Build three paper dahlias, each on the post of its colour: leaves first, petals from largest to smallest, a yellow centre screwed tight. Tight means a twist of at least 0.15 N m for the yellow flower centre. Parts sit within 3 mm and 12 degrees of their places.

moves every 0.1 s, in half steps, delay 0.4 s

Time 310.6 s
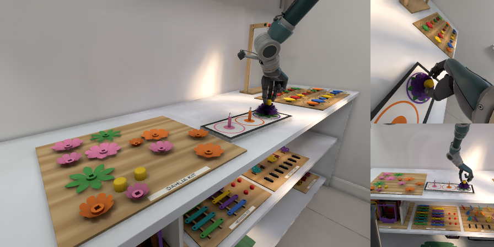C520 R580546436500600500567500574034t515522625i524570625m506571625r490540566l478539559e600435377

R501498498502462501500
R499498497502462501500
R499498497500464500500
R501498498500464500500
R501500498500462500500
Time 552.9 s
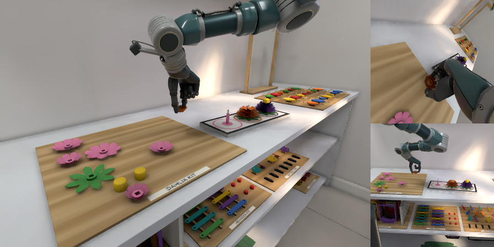C520 R498540394499600501540500592022t515521624i515573625m506544570r490540563l479539557e569470382

R581500543502492501500
R584500542502492501500
R584500542502490501500
R582500541500490500500
R579498540499492502500
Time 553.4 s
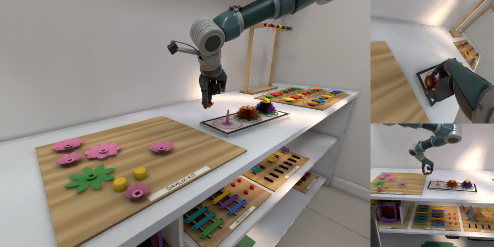C520 R518541405498600501533499594022t515521624i515573625m506544570r490540563l479539557e585457382

R574498540501492503500
R568500535502492501500
R559502531502494501500
R549506527500496500500
R543508522500496500500
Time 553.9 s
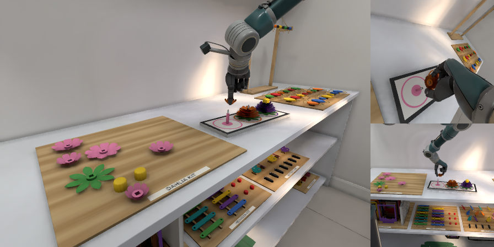C520 R541541418497600501524499597022t515521624i515573625m506544570r490540563l479539557e598436378

R534506517
R526504512502498501500
R516502507
R512502503500498500500
hold
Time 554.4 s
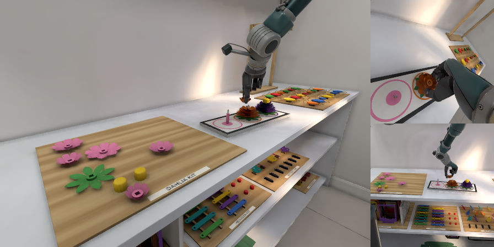C520 R556543425496600502519499598022t515521624i515573625m506544570r490540563l479539557e600430377

hold
hold
R499498497503500499500
R496500498503500497500
R495502498502500496500
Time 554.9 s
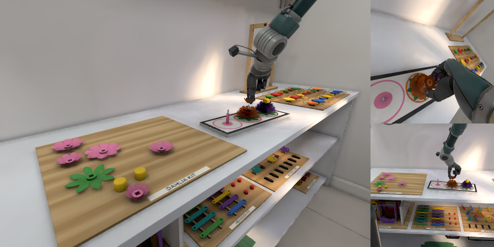C520 R559543427496600502518499598022t515521624i515573625m506544570r490540563l479539557e600429377

R495504498502502496500
R497506497
R499508497
R502508496
R500508496
